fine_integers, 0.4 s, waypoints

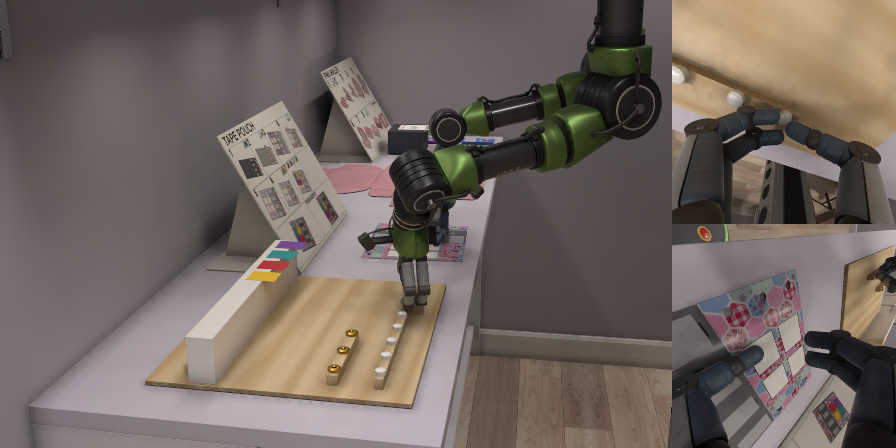R 415 25 24, -3 69 -73, -3 73 69, 40, tips 0 -29 130, 12 28 130, -12 28 131. L 346 361 27, -1 0 -100, 52 -86 0, 2, tips 0 10 129, 12 -12 131, -12 -6 130. Base. Camera -81 1583 562, 40 -87 -29, -91 -41 -3
41506,2525,2438,638,-29062,-11536,3967,0,-2891,12972,1151,2779,13045,-1151,2792,13057,34566,36074,2684,30240,8404,-104,230,0,998,12851,1152,-1245,13086,-1151,-639,12960,0,0,0

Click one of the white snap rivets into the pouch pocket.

41490,2500,1856,692,-28962,-11691,5367,0,-4315,13420,1152,2813,13033,-1151,2833,13059,34924,35477,5512,30271,8269,-116,0,0,741,12723,1151,-751,12886,-1152,-630,12948,8,-5,4
